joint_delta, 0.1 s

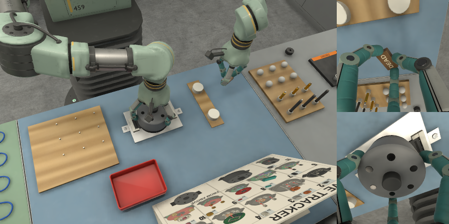R joints 100 1 -102 82 -107 96 21, 486 71 56, 0 -1 -100, -88 -48 1, 98, tips 0 -59 147, 49 27 147, -48 28 147. L joints 100 63 -95 108 -122 112 -151, 454 357 80, 0 0 -100, -94 -35 -1, 26, tips 0 7 146, 27 -12 148, -26 -11 148. Torso joints 253. Base. Camera 845 -93 721, -44 27 -86, 40 91 8

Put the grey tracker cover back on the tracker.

R494499498501496495504485t500519499i476485496m525487496 L500500500500500500500485t501497498i479505492m521505492 B500500500
